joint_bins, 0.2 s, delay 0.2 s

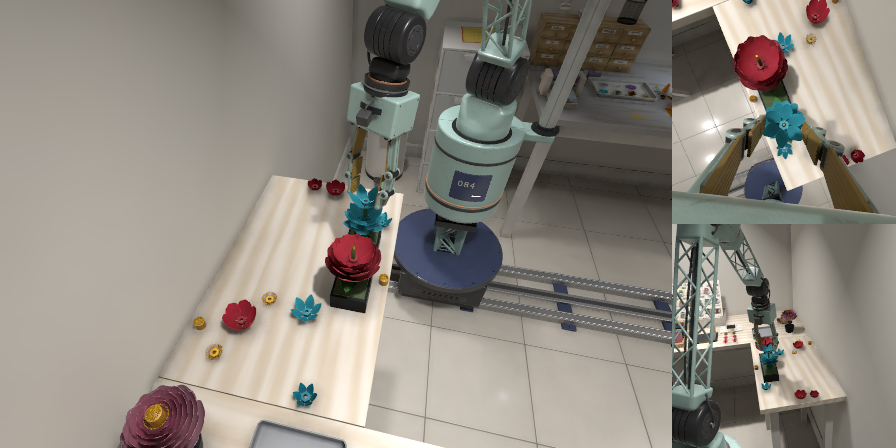R joints 29 18 123 0 30 0, 575 -301 202, 13 -7 -99, -49 -87 0, 71. Torso joints 21. Base. Camera 1278 -208 788, -69 -17 -70, -23 97 0

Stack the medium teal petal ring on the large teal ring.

128 129 129 128 126 128 96 128 128 128 128
